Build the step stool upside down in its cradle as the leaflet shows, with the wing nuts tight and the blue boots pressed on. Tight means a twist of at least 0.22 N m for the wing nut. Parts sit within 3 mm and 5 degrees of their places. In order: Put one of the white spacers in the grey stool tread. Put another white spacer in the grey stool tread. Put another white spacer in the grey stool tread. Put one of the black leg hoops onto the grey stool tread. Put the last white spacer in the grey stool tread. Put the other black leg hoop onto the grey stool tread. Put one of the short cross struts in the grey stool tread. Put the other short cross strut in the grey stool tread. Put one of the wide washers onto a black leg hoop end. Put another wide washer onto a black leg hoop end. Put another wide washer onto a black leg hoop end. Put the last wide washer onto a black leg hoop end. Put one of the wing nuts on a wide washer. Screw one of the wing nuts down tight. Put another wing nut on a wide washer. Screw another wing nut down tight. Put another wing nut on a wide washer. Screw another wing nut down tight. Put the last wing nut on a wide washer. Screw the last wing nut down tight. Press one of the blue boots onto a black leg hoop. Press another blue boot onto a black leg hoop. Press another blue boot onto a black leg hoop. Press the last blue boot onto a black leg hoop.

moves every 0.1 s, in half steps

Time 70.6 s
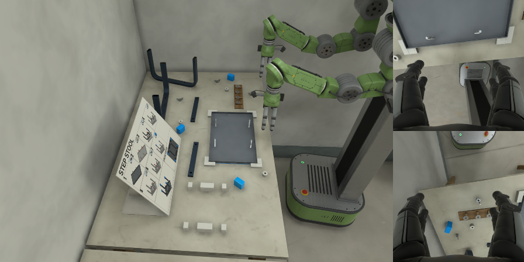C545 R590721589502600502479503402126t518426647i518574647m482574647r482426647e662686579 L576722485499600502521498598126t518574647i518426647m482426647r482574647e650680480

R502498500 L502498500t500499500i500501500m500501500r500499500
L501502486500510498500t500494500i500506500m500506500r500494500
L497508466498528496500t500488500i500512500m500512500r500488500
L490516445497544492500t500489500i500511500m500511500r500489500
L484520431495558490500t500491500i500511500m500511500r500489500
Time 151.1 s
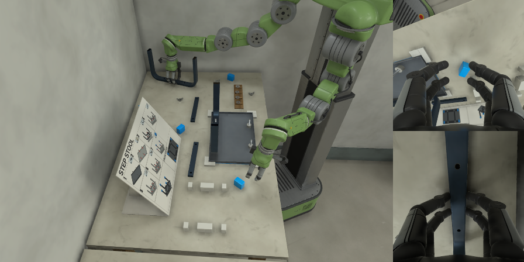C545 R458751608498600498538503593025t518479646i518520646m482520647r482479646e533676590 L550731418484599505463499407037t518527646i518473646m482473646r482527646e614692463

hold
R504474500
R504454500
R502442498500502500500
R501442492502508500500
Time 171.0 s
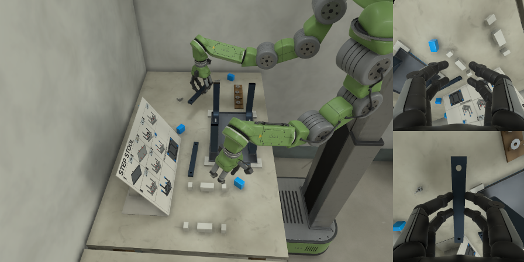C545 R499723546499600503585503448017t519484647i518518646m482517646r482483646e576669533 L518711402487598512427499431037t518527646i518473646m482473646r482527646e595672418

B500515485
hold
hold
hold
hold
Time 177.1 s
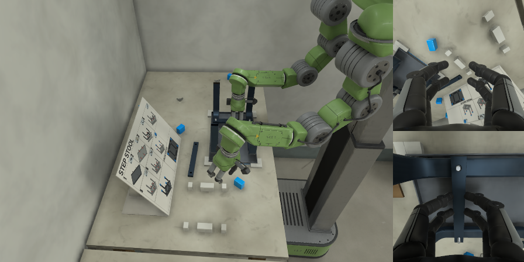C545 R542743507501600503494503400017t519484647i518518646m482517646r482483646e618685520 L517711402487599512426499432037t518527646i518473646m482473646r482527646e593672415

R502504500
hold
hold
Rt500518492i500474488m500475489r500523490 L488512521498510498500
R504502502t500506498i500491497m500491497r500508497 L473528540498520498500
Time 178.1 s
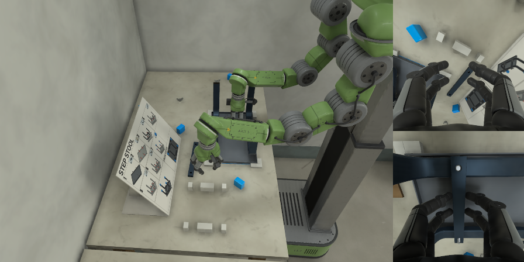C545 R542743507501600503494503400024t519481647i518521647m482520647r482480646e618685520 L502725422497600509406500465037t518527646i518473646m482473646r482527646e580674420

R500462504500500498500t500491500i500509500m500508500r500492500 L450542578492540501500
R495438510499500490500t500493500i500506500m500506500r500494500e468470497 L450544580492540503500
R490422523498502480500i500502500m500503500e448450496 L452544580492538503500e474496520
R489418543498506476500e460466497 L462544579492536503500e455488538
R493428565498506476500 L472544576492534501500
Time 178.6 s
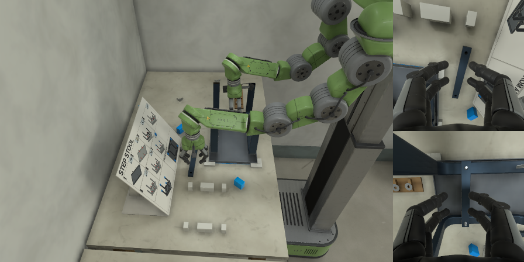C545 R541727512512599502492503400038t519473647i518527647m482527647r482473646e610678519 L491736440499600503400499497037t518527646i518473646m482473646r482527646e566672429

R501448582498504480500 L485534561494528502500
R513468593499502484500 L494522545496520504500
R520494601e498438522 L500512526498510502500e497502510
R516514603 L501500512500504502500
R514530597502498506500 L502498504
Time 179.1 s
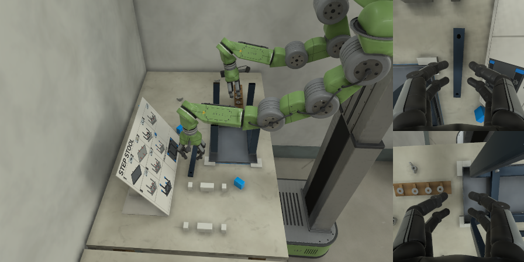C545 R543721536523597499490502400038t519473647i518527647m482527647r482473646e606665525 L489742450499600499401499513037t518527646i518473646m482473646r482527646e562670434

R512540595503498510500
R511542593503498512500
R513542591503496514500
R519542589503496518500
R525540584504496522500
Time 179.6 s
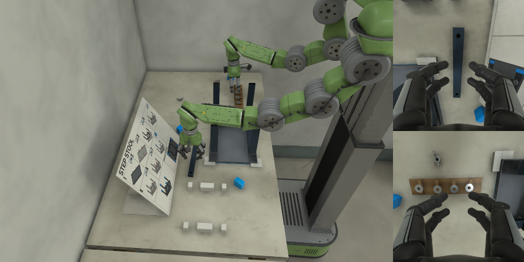C545 R546734563510599501493501400038t519473647i518527647m482527647r482473646e610672529 L488742451498600500401499513037t518527646i518473646m482473646r482527646e562671434

R523530566504498520500
R518522547503498514500
R510512525503498508500
R503506510
R502502502502500502500
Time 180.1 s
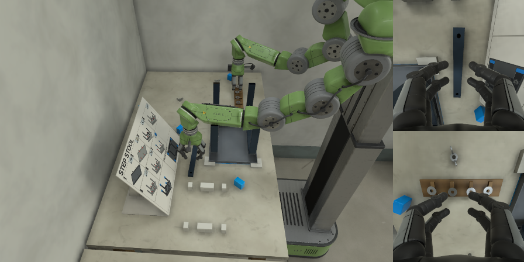C545 R549738572502600502494502400038t519473647i518527647m482527647r482473646e614676529 L489742451498600500401498513037t518527646i518473646m482473646r482527646e562671434

hold
hold
R502498498
hold
hold
hold
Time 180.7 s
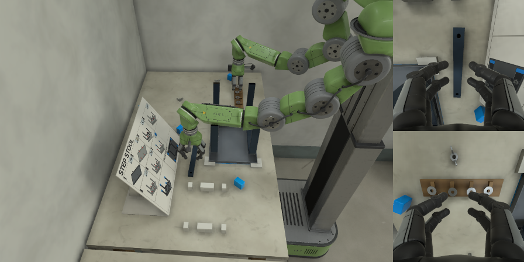C545 R549738572501600503494503400038t519473647i518527647m482527647r482473646e615676529 L489742451498600500401498513037t518527646i518473646m482473646r482527646e562671434

R500498498
hold
hold
hold
L504518498
L504538496500502500500
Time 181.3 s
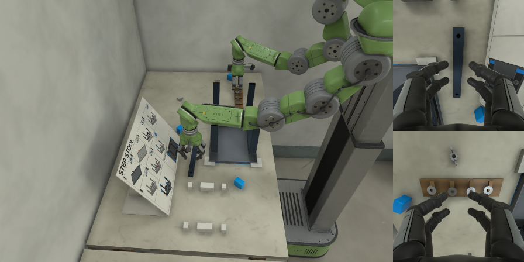C545 R549738572501600503494503400038t519473647i518527647m482527647r482473646e615676529 L488742451498600500401498513037t518527646i518473646m482473646r482527646e562671434

R502500498 L504544498
L504536502
L504524502
L504512500
hold
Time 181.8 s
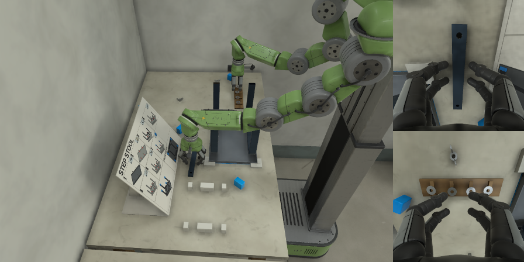C545 R549738572501600503494503400038t519473647i518527647m482527647r482473646e615676529 L489752451499600500401499514037t518527646i518473646m482473646r482527646e561671435

hold
hold
Lt500495500i500505500m500505500r500495500
Lt500490500i500510500m500510500r500490500
Lt500489500i500511500m500511500r500489500
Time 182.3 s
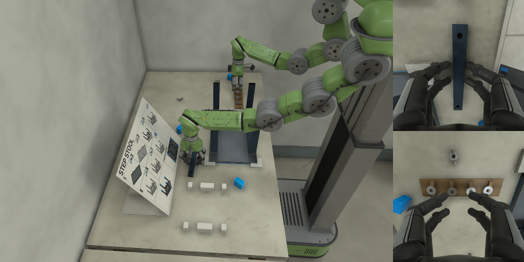C545 R549738572501600503494503400038t519473647i518527647m482527647r482473646e615676529 L489752451499600500401499514024t518520646i518479646m482480646r482520646e561671435

Lt500490500i500511500m500511500r500489500
Lt500495498i500508497m500508497r500492497
Lt500487494i500520491m500520491r500481491
Lt500479489i500531484m500530484r500470484
hold
Li500529485
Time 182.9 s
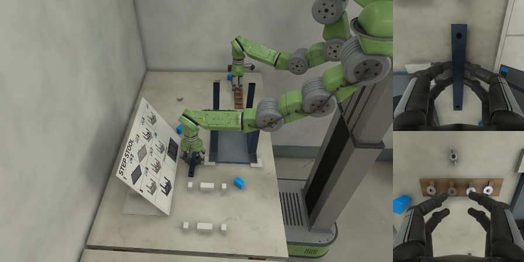C545 R549738572501600503494503400038t519473647i518527647m482527647r482473646e615676529 L489752451499600500401499514018t518516646i518483646m482483646r482517646e561671435

hold
hold
hold
L500474504500498502500
L499450514500492502500
L495438543500480500500
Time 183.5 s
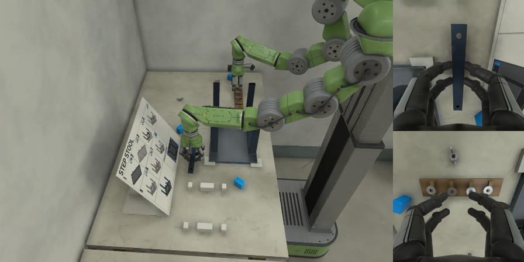C545 R549738572501600503494503400038t519473647i518527647m482527647r482473646e615676529 L489746453498600500400498509018t518516646i518483646m482483646r482517646e562671435

L494442571500466498500
L499448590498456500500
L512460595500450500500
L525468588500448500500
L534472576500448500500
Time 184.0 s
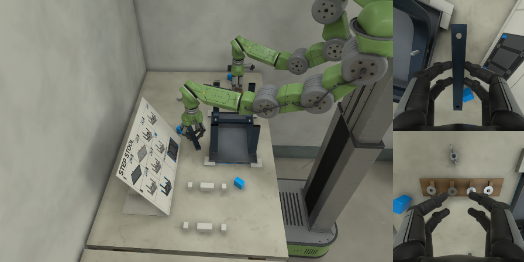C545 R549738572501600503494503400038t519473647i518527647m482527647r482473646e615676529 L490735477498600498405497467018t518516646i518483646m482483646r482517646e561665446

L546476554502448500500
L555480538502448498500
L566484519502448498500
L575486506500448500500
L582494495500448500500
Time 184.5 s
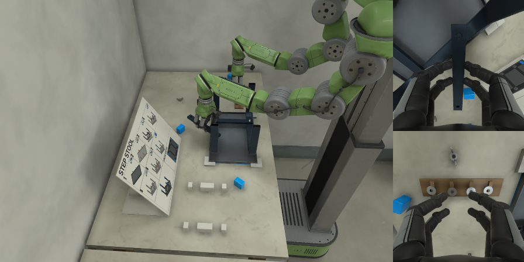C545 R549738572501600503494503400038t519473647i518527647m482527647r482473646e615676529 L506731485498600497431497428018t518516646i518483646m482483646r482517646e572669447

L585500489500448498500
L589506483502448498500
L587508479502448498500
L592512477500448498500
L590512477500450498500
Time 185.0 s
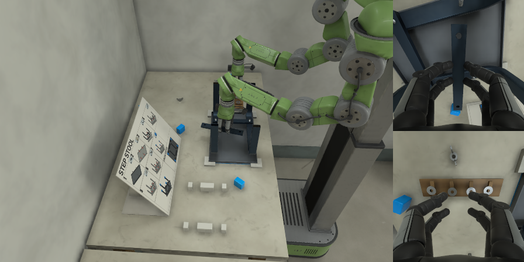C545 R549738572501600502494503400038t519473647i518527647m482527647r482473646e614676529 L529733481500600498472498404018t518516646i518483646m482483646r482517646e592675439

L576512476500460498500
L557510479500472498500
L533508485500484498500
L515504493500492498500
L506502498
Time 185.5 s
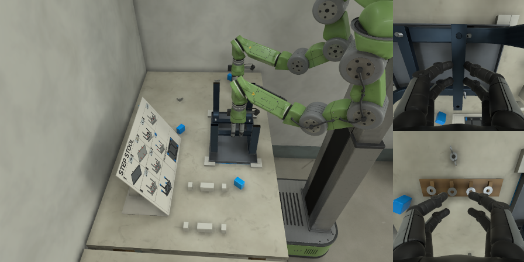C545 R549738572501600503494503400038t519473647i518527647m482527647r482473646e614676529 L539734477501600498491498400018t518516646i518483646m482483646r482517646e603676433

hold
L502498498
hold
hold
hold
L502500498
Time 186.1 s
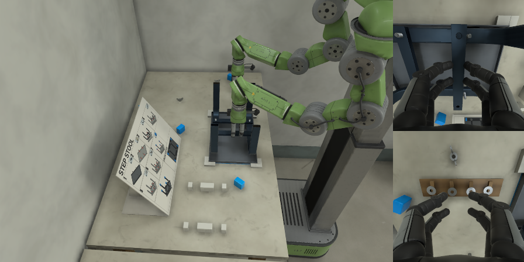C545 R549738572501600503494503400038t519473647i518527647m482527647r482473646e614676529 L539735477501600498491498400018t518516646i518483646m482483646r482517646e603676433

hold
hold
L502498498
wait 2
L502498496
L501500490
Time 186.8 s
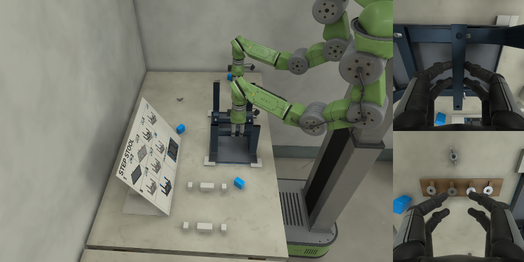C545 R549738572501600503494503400038t519473647i518527647m482527647r482473646e614676529 L539735477501600498491498400018t518516646i518483646m482483646r482517646e603676433

L501500488
L501500486
L501498486
L499498486
L499498488
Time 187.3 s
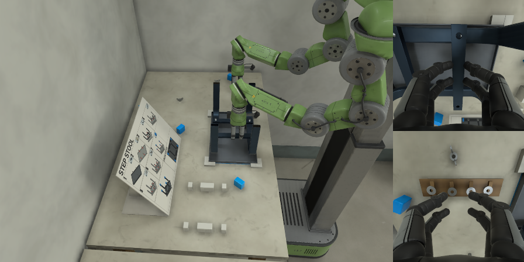C545 R549738572501600503494503400038t519473647i518527647m482527647r482473646e614676529 L538735474501600498491498400018t518516646i518483646m482483646r482517646e604677431

L501500488
L501504490
L501508492
L502508494
L502508496
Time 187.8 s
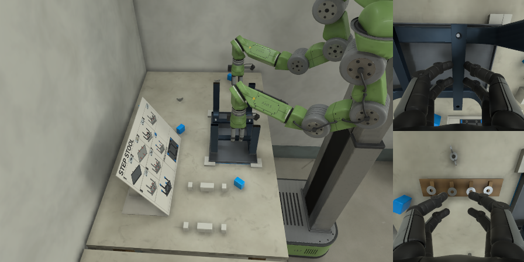C545 R549738572501600503494503400038t519473647i518527647m482527647r482473646e614676529 L538737472501600498491498400018t518516646i518483646m482483646r482517646e604677431

L502510498
L504510498
L502510500
L502516500
L502498498500500500500
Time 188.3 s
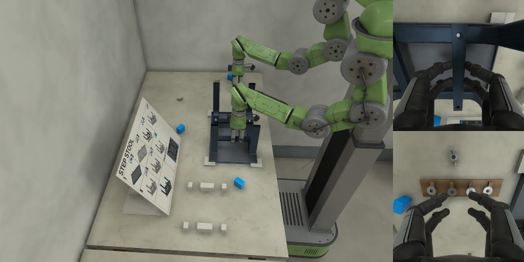C545 R549738572501600503494503400038t519473647i518527647m482527647r482473646e614676529 L538738472500600498491498400017t518517646i518483645m482484645r482517646e604678431

L502498498
hold
hold
hold
hold
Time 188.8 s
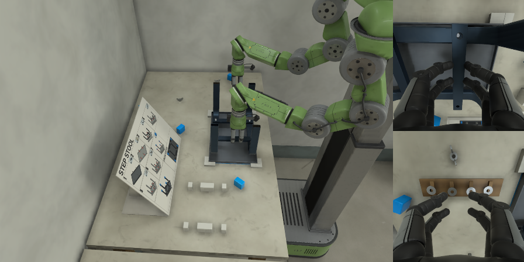C545 R549738572501600503494503400038t519473647i518527647m482527647r482473646e614676529 L538738472501600498491498400017t518517646i518483645m482483645r482517646e604678431

hold
L502496500
L502492500
L502492500500498500500
L502494502
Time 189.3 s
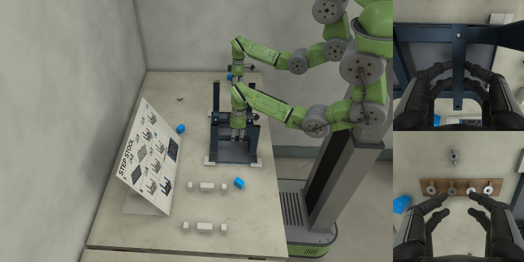C545 R549738572501600503494503400038t519473647i518527647m482527647r482473646e614676529 L538737472501600498492498400017t518517646i518483645m482483645r482517646e604677431

L502500502
L500506500
L500510498
L500508498
L500510498
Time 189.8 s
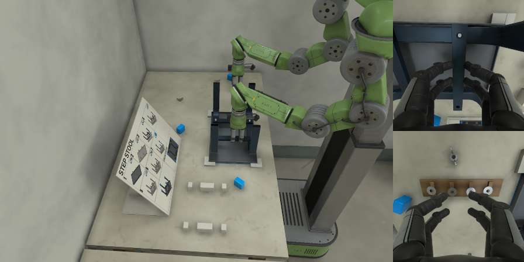C545 R549738572501600503494503400038t519473647i518527647m482527647r482473646e614676529 L538739472501600498492498400017t518517646i518483645m482483645r482517646e604678431

L498514498
L498510500
L498508500
L500508500500500500500
L500508498
